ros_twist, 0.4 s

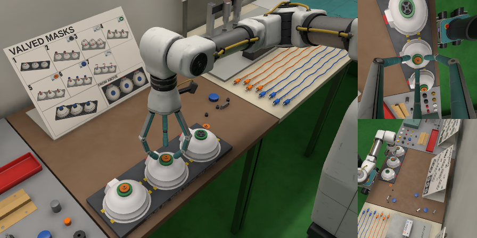R 437 18 95, -6 6 -100, -74 66 8, 45, tips 0 -29 199, 25 14 199, -25 14 199. Base. Camera 11 396 719, 53 -53 -67, -71 -71 0

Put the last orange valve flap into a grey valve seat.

twist: {linear: {x: 0.011, y: -0.119, z: 0.030}, angular: {x: 0.00, y: 0.03, z: 0.49}}
gripper: {position: 0.044}
thumb: {thumb_x: 0.000, thumb_y: 0.000, thumb_z: 0.000}
index: {index_x: 0.000, index_y: 0.000, index_z: 0.000}
middle: {middle_x: 0.000, middle_y: 0.000, middle_z: 0.000}
cmd_vel: {linear: {x: 0.000, y: 0.000}, angular: {z: 0.000}}
